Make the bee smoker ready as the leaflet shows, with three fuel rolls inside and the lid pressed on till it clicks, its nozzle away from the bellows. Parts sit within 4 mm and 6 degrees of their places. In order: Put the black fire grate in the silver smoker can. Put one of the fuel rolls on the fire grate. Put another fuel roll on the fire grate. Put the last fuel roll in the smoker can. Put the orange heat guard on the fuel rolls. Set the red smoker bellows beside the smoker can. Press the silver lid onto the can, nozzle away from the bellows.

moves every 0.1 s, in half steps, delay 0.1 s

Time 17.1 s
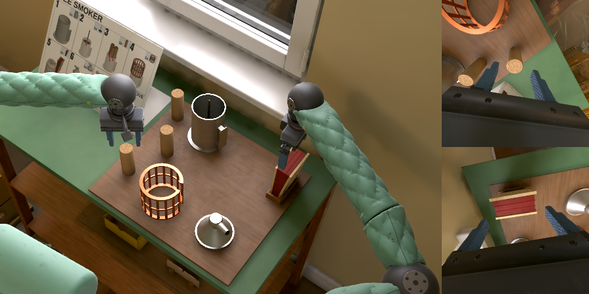C554 R567839489499600500446500416109e613796372 L452848499499600500400499496062e327808499

R504496494500506500500
hold
L498496500
hold
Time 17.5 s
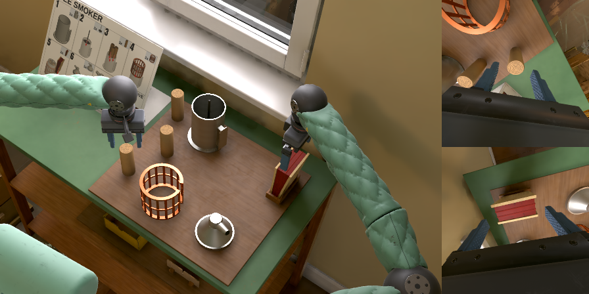C554 R568839488500600500442500419109e613796370 L452850499499600500400499496062e327809499

hold
L498498498
R496496500 L496496496
R494496500
L496496498
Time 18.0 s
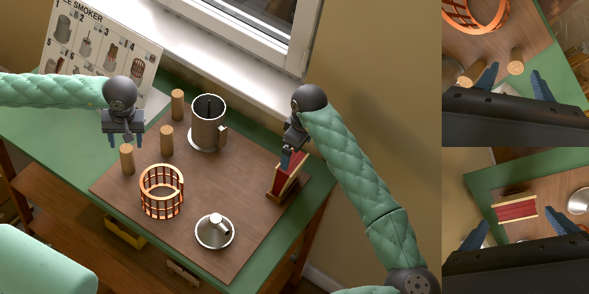C554 R568839489499600500442499418109e613796370 L452849499499600500400499496062e327809499

hold
R498498500
hold
L496500498500498500503
L496504500
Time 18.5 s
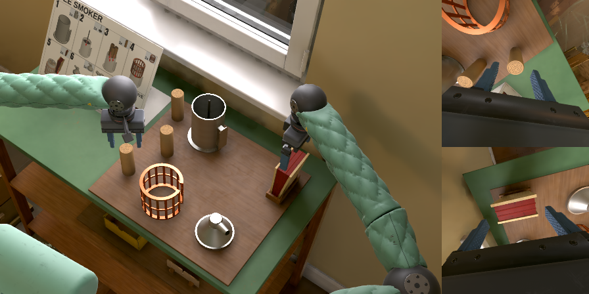C554 R568839489499600500442499418109e613796371 L452849499499600500400499496062e327809499

L494510502500500500495
L494520504
L496528504502500498487
L498532500
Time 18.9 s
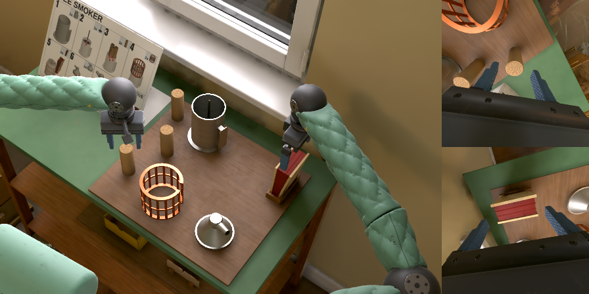C554 R568839489500600500442500418109e613796371 L451852500499600500400499496057e326811499

L498528498500500500500
L498520498
L498510500
hold
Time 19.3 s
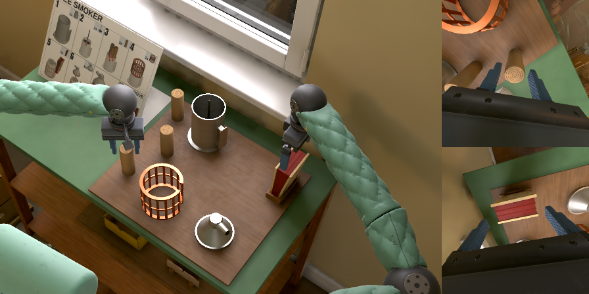C554 R568839489500600500442500418109e613796371 L451859500499600500400499496052e326814499

L498498498500500500503
L498498498
hold
L498498500500500498495
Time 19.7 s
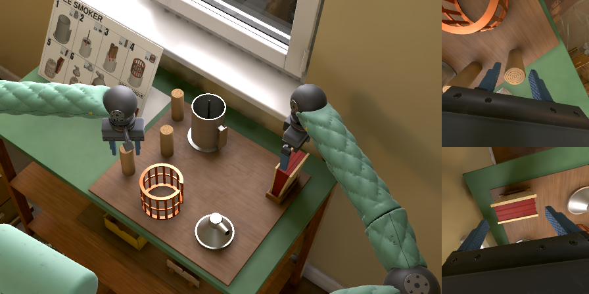C554 R568839489500600500442500418109e613796371 L451860500499600500400499496055e326814499

hold
hold
hold
L498496498500500500495
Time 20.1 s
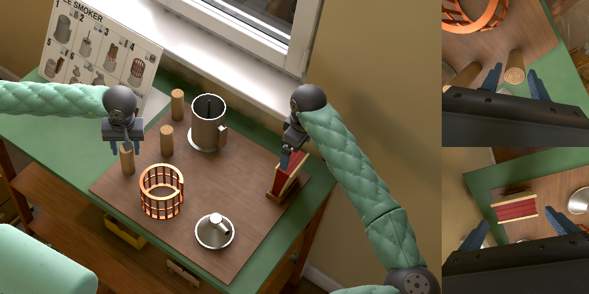C554 R568839489500600500442500418109e613796371 L451860500500600500400500496050e326815499

hold
L498498498500500500495
hold
L496498498500500500495
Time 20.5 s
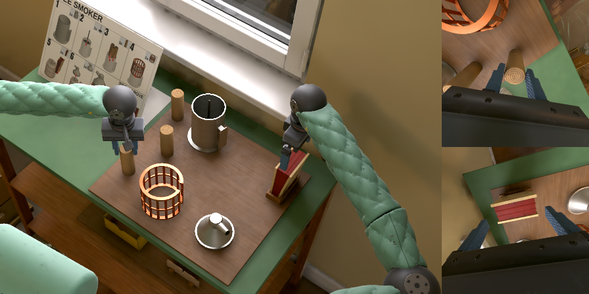C554 R568839489500600500442500418109e613796371 L451860500500600500400500496040e326815499

hold
hold
hold
L498496500500500500495
hold
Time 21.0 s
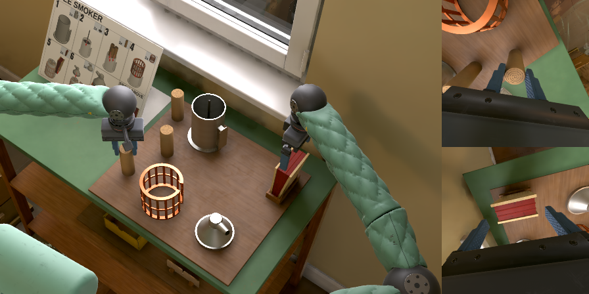C554 R568839489500600500442500418109e613796371 L451860500499600500400499496038e326815499

L498498498500500500504
L498498498
hold
L498494498
L500486498
L500472500
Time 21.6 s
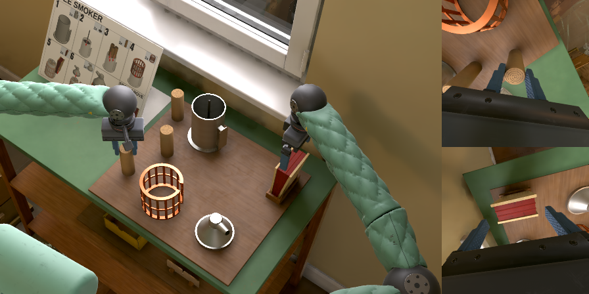C554 R568839489500600500442499418109e613796371 L451859500499600500400499496038e326814499

L500454502
L504440506
L514432510502498500500e526466506
L522428516
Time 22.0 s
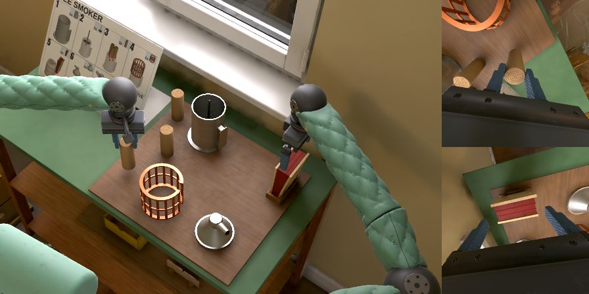C554 R568839489500600500442500418109e613796371 L452849501499600500400499496038e329808500

R498496498 L526420522500496500500
L528420524
L530420524500496498500
L534422526502494500500e550462510
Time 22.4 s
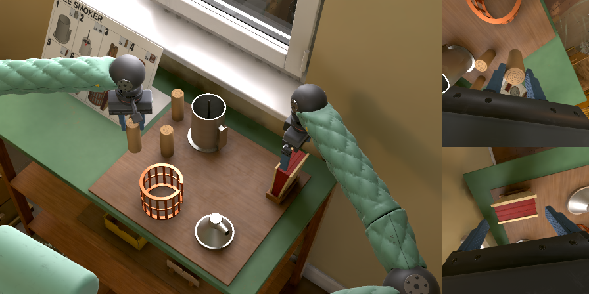C554 R568839489499600500442499418109e613797371 L458834505499600500400499493038e334802501

L538428528502494500500e552442504
L544440532500494500500e552436500
L546454538500494498500
L552466544502494498500
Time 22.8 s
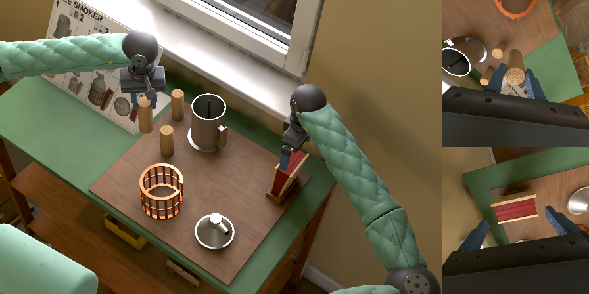C554 R568840489500600500442499418109e613796371 L467820512499600500401499489038e344790501

L558484546502494500500
L568488546502494500500e584492508
L570484544502494498500
L572482544502494498500
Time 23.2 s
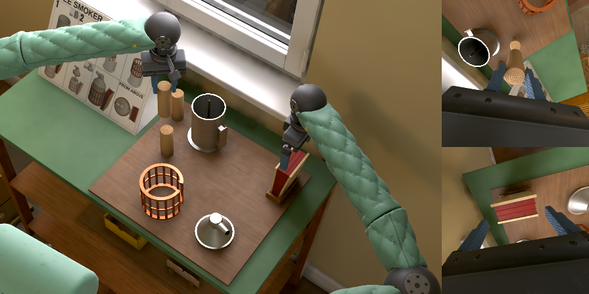C554 R568839489500600500442499418109e613796371 L482815524499600500401499484038e362785502

L572484546500494500500
L570488546500494500500
L564492542
L550498534502498498500
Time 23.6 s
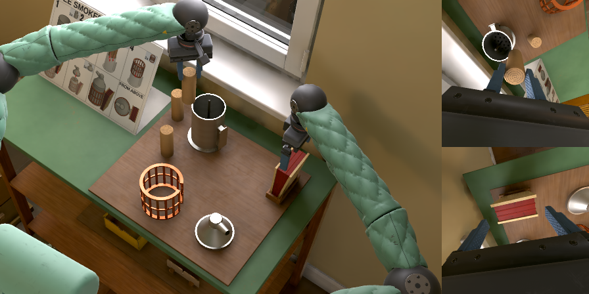C554 R568839489500600500442500418109e613796371 L496812532499600499402499480038e377783502

L540506524
L528508516
L518506510
L510502506
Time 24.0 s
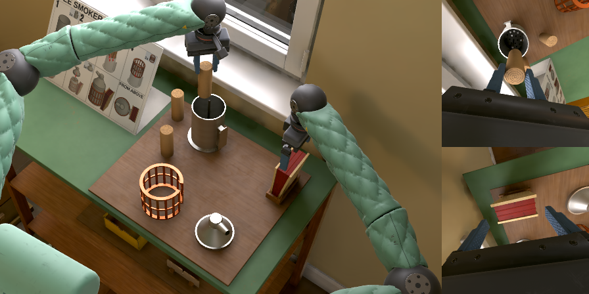C554 R568839489500600500442500418109e613796371 L506813539500600500402499479038e388784501

hold
hold
hold
hold
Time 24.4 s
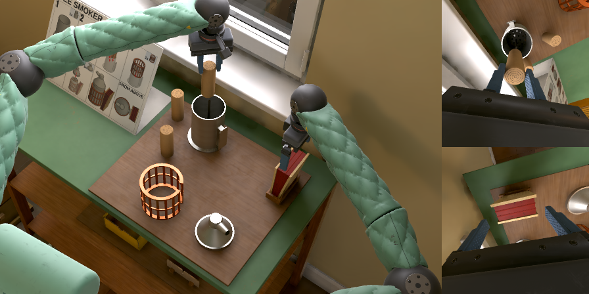C554 R568839489500600500442500418109e613796371 L508814540500600500402500479038e389784501

hold
L496496500
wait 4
L496500500
L496508500
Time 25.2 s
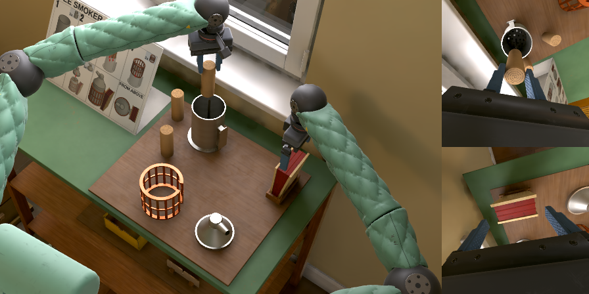C554 R568839489500600500442500418109e613796371 L508814540500600500402500479038e389784501

L496516500
L496522500
L496526498
L498528496
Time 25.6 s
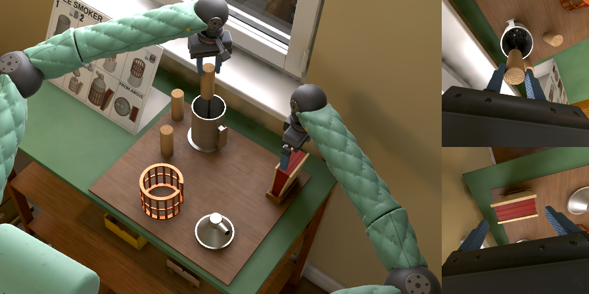C554 R568839489500600500442499418109e613796371 L507818540500600500402500479038e388787502

L500528496
L498528498
L496524500
L496516498
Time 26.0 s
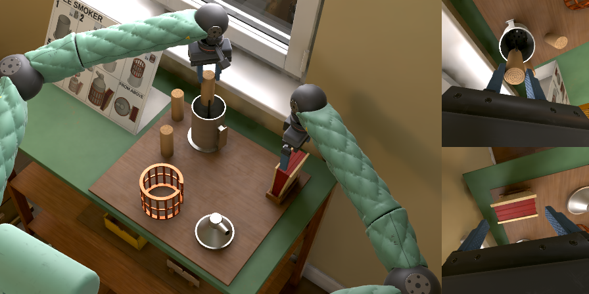C554 R568839489500600500442500418109e613796371 L508825540500600500402500479038e388789503

L496508498
L498502498
hold
hold
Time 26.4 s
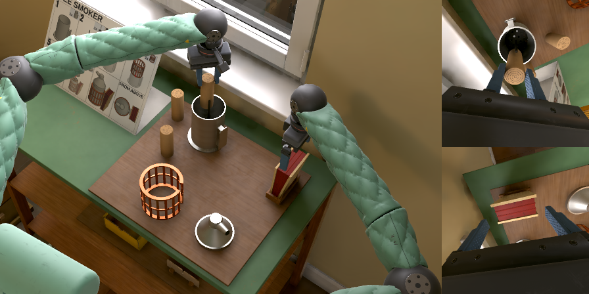C554 R568839489500600500442500418109e613796371 L508827540500600500402500479038e387791503

hold
L496504498
L496512498
L498526498
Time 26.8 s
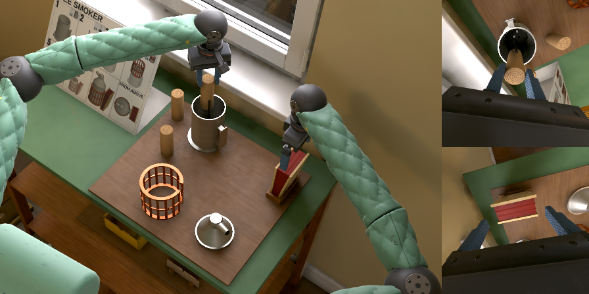C554 R568839489500600500442500418109e613796371 L507829540500600500402500479038e387791503

L500536500e516522502
L498542500
L496542500
L496542500
